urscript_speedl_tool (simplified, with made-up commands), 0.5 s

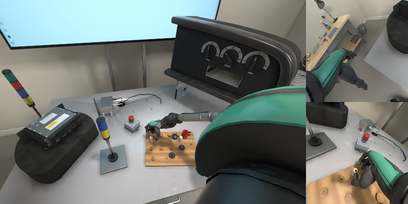R -9 669 513, -22 95 -22, -68 1 73, 16, tips 16 25 106, 17 69 108, 6 43 74, -10 40 66, -21 39 60. L -506 470 58, 1 100 -1, 97 -1 -23, 96, tips 15 12 123, 21 -106 124, 4 -106 125, -13 -107 122, -28 -104 102. Base. Head -42 38. Camera 1487, 0 62 79, 100 0 0

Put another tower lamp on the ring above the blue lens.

right: speedl(in_tool([-0.005, -0.001, 0.026, 0.00, 0.00, 0.00]), a=5)
right: rq_move(213)
right: set_thumb([0.001, 0.002, 0.001])
right: set_index([0.000, -0.003, 0.000])
right: set_middle([0.000, 0.000, 0.000])
right: set_ring([0.000, 0.000, 0.000])
right: set_little([0.000, 0.000, 0.000])
left: speedl(in_tool([0.000, 0.000, 0.000, 0.00, 0.00, 0.00]), a=5)
left: rq_move(0)
left: set_thumb([0.000, 0.000, 0.000])
left: set_index([0.000, 0.000, 0.000])
left: set_middle([0.000, 0.000, 0.000])
left: set_ring([0.000, 0.000, 0.000])
left: set_little([0.000, 0.000, 0.000])
set_base([0.000, 0.000, 0.000])
set_head([0.00, 0.00])
